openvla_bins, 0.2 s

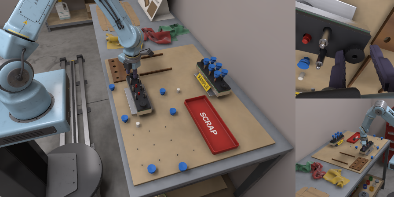R -62 -108 908, 2 69 72, -73 -49 48, 36. Base. Camera 683, -2 -68 -73

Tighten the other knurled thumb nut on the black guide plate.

130 128 128 128 117 117 147 128 128 128
